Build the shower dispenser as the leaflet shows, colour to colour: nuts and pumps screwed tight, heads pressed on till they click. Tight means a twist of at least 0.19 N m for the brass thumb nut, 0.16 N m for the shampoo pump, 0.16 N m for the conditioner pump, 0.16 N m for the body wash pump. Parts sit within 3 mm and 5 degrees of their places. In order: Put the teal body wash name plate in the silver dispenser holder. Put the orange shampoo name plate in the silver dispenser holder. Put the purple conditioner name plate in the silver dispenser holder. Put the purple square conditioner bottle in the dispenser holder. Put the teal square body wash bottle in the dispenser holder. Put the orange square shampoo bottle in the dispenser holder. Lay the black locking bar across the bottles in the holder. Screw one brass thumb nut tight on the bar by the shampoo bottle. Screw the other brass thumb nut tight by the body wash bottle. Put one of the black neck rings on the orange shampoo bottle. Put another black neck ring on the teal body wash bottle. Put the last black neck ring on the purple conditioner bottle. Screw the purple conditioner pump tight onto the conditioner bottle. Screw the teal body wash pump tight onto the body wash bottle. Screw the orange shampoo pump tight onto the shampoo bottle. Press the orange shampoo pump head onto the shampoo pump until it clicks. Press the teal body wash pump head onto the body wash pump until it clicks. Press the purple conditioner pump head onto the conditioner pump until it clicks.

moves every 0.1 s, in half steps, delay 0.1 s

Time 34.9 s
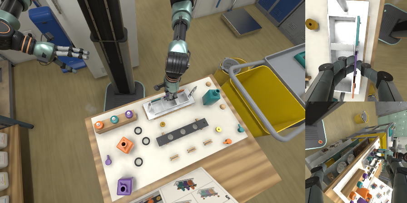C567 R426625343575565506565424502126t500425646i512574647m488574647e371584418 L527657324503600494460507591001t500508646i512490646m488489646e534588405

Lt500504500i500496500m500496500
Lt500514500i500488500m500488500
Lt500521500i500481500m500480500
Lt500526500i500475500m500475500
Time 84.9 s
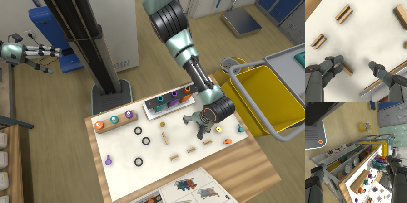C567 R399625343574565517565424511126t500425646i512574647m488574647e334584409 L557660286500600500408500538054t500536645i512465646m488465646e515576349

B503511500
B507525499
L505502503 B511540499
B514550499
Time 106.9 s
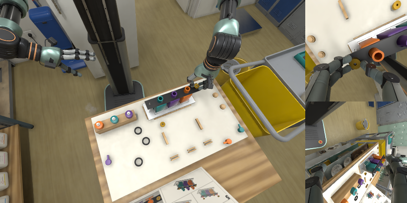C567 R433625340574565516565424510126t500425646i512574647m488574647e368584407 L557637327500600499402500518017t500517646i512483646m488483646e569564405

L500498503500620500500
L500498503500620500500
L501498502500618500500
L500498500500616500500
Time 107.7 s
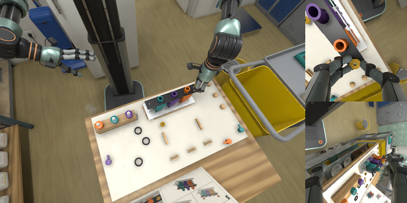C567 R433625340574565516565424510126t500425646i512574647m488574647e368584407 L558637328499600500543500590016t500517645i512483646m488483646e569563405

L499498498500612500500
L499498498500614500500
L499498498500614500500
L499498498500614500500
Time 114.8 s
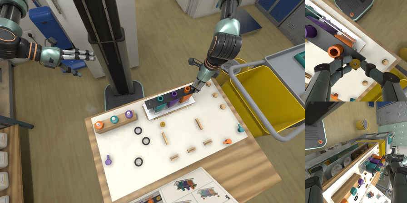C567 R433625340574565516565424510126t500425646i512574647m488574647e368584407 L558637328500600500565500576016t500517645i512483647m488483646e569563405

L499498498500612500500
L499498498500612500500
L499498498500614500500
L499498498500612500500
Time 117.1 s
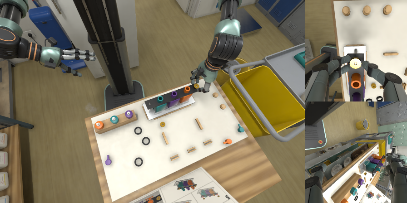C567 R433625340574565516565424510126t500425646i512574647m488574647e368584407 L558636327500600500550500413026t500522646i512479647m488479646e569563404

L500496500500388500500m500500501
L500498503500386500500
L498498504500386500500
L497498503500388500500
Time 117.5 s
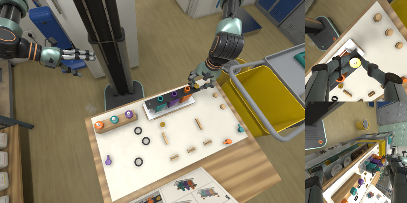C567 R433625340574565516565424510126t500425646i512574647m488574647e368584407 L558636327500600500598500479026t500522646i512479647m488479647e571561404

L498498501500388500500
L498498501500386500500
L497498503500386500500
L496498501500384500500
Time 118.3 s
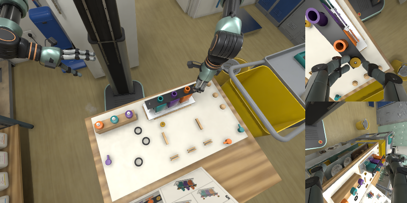C567 R433625340574565516565424510126t500425646i512574647m488574647e368584407 L558636328500600500509500600026t500522646i512479647m488479647e571561405

L497498500500384500500
L497498500502382499500
L497498500500384500500
L497500500500384500500
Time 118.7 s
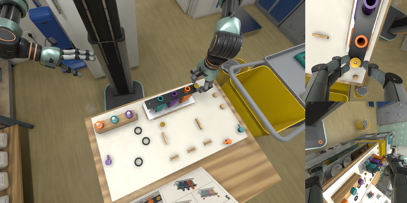C567 R433625340574565516565424510126t500425646i512574647m488574647e368584407 L557636328500600500429500571026t500522646i512479647m488479647e570562404

L497500500500384500500
L497502497500380500500
L499502498500382500500
L499504498500392500500
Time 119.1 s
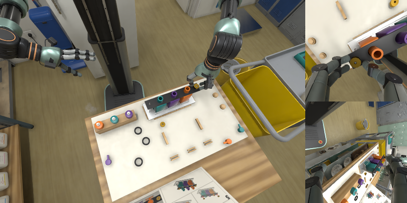C567 R433625340574565516565424510126t500425646i512574647m488574647e368584407 L557636327500600500400500503026t500522646i512479647m488479647e569564404

L498502501500436500500
L498500501500476500500
hold
hold
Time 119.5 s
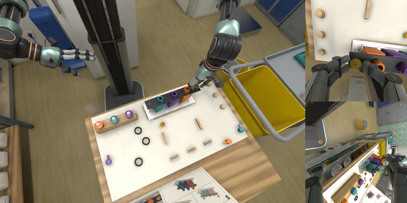C567 R433625340574565516565424510126t500425646i512574647m488574647e368584407 L557637327500600500411500454026t500522646i512479647m488479647e568564404

L497498500t500494500i500506500m500507500
L496498501500500497500
Lt500494500
L497496500500508500500t500498499i500502499m500502499
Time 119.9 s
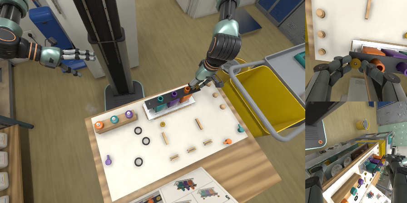C567 R433625340574565516565424510126t500425646i512574647m488574647e368584407 L557637327501600500411501454019t500519646i512482647m488483648e568565404

L498498501500548500500t500494498i500505498m500505498
L497498503500592500500t500491496i500508497m500508497
L497498503500614500500t500489496i500508497m500508497
L497498503500616500500i500508497m500509497
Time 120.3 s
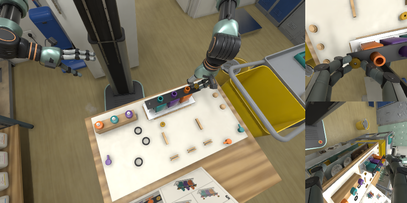C567 R433625340574565516565424510126t500425646i512574647m488574647e368584407 L557637327501600500400501497017t500518646i512483647m488484647e568565405

L500498503500620500500t500490496i500509497
L500498503500618500500t500489496
L498498501500616500500
L498498501500618500500
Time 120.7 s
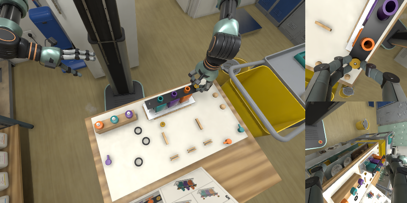C567 R433625340574565516565424510126t500425646i512574647m488574647e368584407 L557637328500600500442500582016t500517645i512483647m488484647e569564405

L501498502498616501500
L500498500500620500500
L500498500500614500500
L500498500500612500500
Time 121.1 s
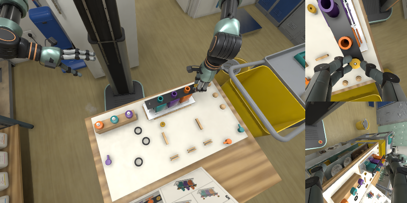C567 R433625340574565516565424510126t500425646i512574647m488574647e368584407 L558637328500600500524500597016t500517645i512483647m488484647e570562405

L500498500500612500500
L499498498500612500500
L499498498500614500500
L499498498500612500500
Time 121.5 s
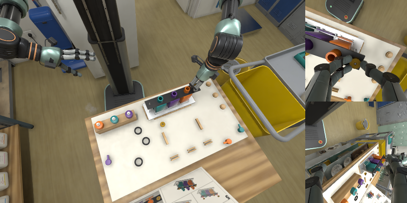C567 R433625340574565516565424510126t500425646i512574647m488574647e368584407 L558637328499600500588501547016t500517645i512483647m488484647e569563404

L497498500500610500500
L497498500500612500500
L497498500500614500500
L497498500500614500500
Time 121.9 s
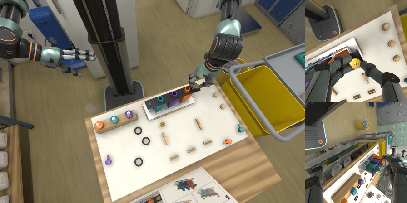C567 R433625340574565516565424510126t500425646i512574647m488574647e368584407 L558637327499600501598501478016t500517645i512484647m488484647e569564404

L497498500500616500500
L496500501500618500500
L496500501500618500500
L496498501500616500500
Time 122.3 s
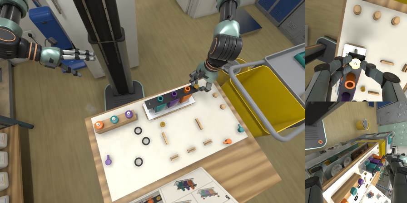C567 R433625340574565516565424510126t500425646i512574647m488574647e368584407 L558637327500600501537501407016t500517646i512484647m488484647e568565404

L496498501500592500500
L498498501500544500500
L500498500500512500500t500491496i500508497m500507497
L501500502t500490496i500509497
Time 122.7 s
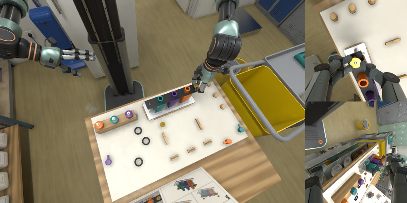C567 R432625340574565516565424510126t500425646i512574647m488574647e368584407 L557637327500600501496501400015t500517645i512483647m488486647e567566404

hold
hold
Lt500495499i500505499m500503499
L501500502500498500500t500501500i500501500m500500501
Lt500502500i500498500m500498500
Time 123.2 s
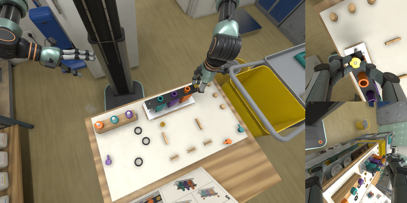C567 R432625340574565516565424510126t500425646i512574647m488574647e368584407 L557637327500600501497501400017t500518646i512482647m488485647e568566404

L501498502500492500500t500503500i500497500m500497500
L500496500500462500500t500503500i500496500m500496500
L500494500500430500500t500503500m500497500
L500494500500416500500
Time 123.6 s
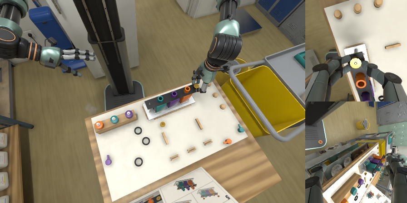C567 R433625340574565516565424510126t500425646i512574647m488574647e368584407 L558636327500600501524501403024t500521646i512479647m488481647e568565404

L498494501500412500500m500497500
L497496503500412500500
L498498501500408500500
L498506501500410500500
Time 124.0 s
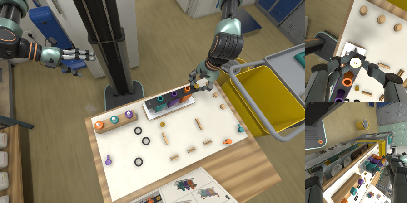C567 R433625340574565516565424510126t500425646i512574647m488574647e368584407 L558636327499600500578501438027t500522646i512478647m488479647e569563404

L500514503500416500500
L498510501500448500500
L498502501500480500500
hold
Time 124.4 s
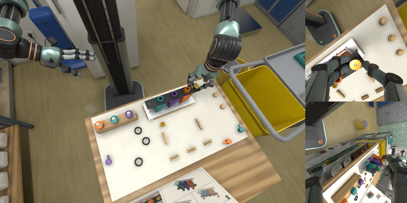C567 R433625340574565516565424510126t500425646i512574647m488574647e368584407 L558638327499600500596501474027t500522646i512478647m488479647e568565405

hold
Lt500496500i500506499m500505499
L497498500500500497500t500495500m500506499
Lt500495500i500506500
L497498500500498500500t500499500i500501500m500501500
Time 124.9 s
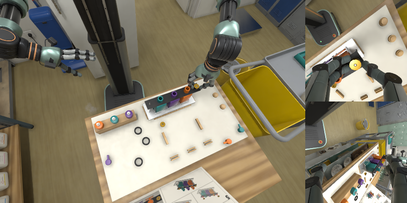C567 R433625340574565516565424510126t500425646i512574647m488574647e368584407 L558638327500600500597500474020t500519646i512482647m488482646e567566405

Lt500490496i500507498m500506498
L500498500500504500500t500481491i500514494m500513495
L500498500500530500500t500477489i500517493m500517493
L497498500500556500500t500479490
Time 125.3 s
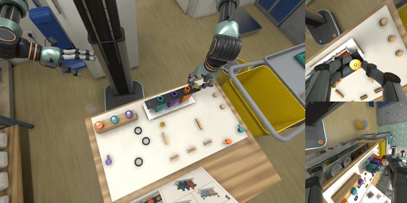C567 R433625340574565516565424510126t500425646i512574647m488574647e368584407 L558638327500600500596500471016t500517645i512484646m488484646e568565405

L496498498499570498500t500478490i500517493m500517493
L496496498499566498500m500517493
L496496501500542500500
Li500519492m500515494
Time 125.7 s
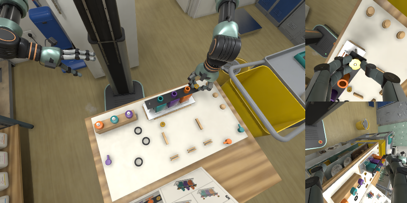C567 R433625340574565516565424510126t500425646i512574647m488574647e368584407 L558638327500600500573500431015t500516645i512483646m488486645e567566404

L500498503
Lt500480491m500513495
Lt500485494i500514495m500510497
Lt500495498i500505499m500503499
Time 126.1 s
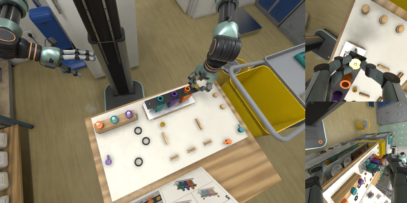C567 R433625340574565516565424510126t500425646i512574647m488574647e368584407 L558638327500600500571500429015t500517645i512483646m488486646e567566404

Lt500501500i500499500m500499500
Lt500502500i500498500m500498500
L500498503500496500500t500503500i500497500m500497500
L501498504500476500500i500497500m500497500
L501500504500460500500
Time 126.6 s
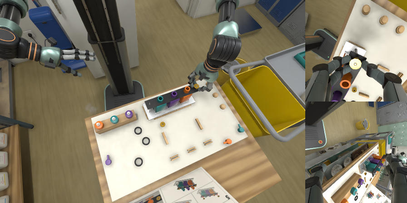C567 R433625340574565516565424510126t500425646i512574647m488574647e368584407 L558638327500600500576500435022t500520645i512480647m488483646e568565405

L500500503500470500500m500499499
hold
hold
hold
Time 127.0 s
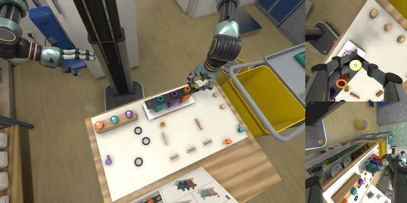C567 R433625340574565516565424510126t500425646i512574647m488574647e368584407 L558638327500600500584500445024t500521645i512478647m488481645e568565405

L498498501500500497500t500496501i500506500m500502501
L500498500500498497500
Lm500498501
L498498501t500497499i500503499m500502500
Lt500489495i500508497m500509497
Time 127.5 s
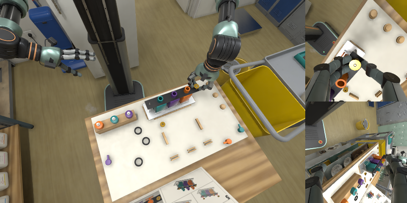C567 R433625340574565516565424510126t500425646i512574647m488574647e368584407 L558638327501600500584499446020t500518646i512483647m488480647e567566405

L498498501500506500500t500487494i500509496m500511496
L497498500500546500500t500487494i500509496m500511496
L497498500500590500500t500487494i500510496m500511496
L497498500500610500500t500486494m500512496
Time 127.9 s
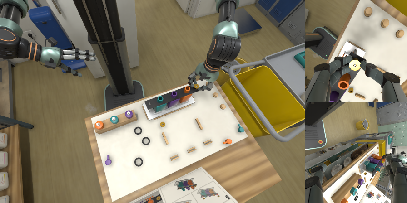C567 R433625340574565516565424510126t500425646i512574647m488574647e368584407 L558638327501600500569500428016t500517645i512484646m488483646e567566405

L497498500500604500500t500484493i500513495
L497496500500570500500t500481491i500515494m500514494
Lt500479490i500517494m500516494
Lt500478489i500518493m500516493
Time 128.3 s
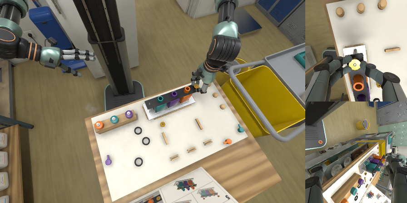C567 R432625340574565516565424510126t500425646i512574647m488574647e368584407 L558638327500600500516500401015t500516645i512483646m488485645e567566404

L501498502m500515494
Lt500484493i500514495m500511496
Lt500494498i500505499m500504499
Lt500501500i500499500m500499500
Lt500502500i500498500m500498500
L501498502500492500500t500503500i500497500m500497500
L501498502500452500500m500497500
L500498503500410500500t500502500i500498500
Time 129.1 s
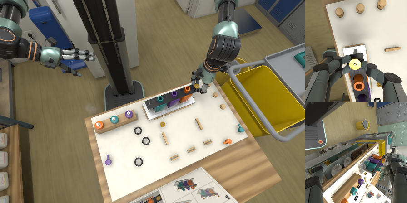C567 R433625340574565516565424510126t500425646i512574647m488574647e368584407 L558638327500600500522500402021t500519645i512480647m488482646e567566404

L500498503500392500500
L498498501500396500500
L498498501500434500500t500502500i500499500m500499500
hold
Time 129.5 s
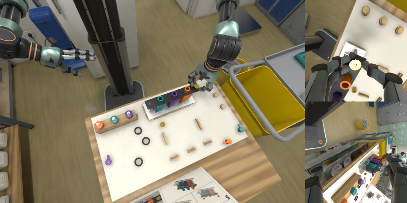C567 R433625340574565516565424510126t500425646i512574647m488574647e368584407 L558638327500600500582500442024t500521645i512479647m488480646e568565405

Lm500498501
L497498500500500500500
hold
Lt500497500i500504500m500504500
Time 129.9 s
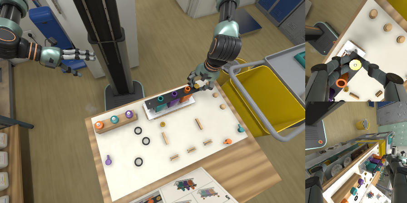C567 R433625340574565516565424510126t500425646i512574647m488574647e368584407 L558638327500600500584500446027t500522645i512478647m488479647e568566405

L498500501t500496501i500505500m500505500
Li500505500m500505500
Lt500496500i500505500m500505500
L498498501499498498500t500496498i500503499m500503499
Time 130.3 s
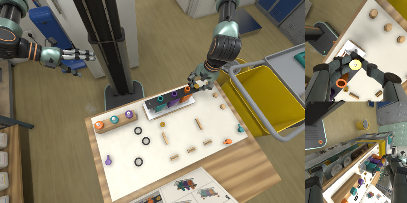C567 R433625340574565516565424510126t500425646i512574647m488574647e368584407 L558638327500600500584500446020t500519646i512482647m488482647e568566405

Lt500486494i500510496m500510496
L498498501500506500500t500478490i500516493m500516493
L498498501500546500500m500516493
L497496500500590500500i500516494m500516494
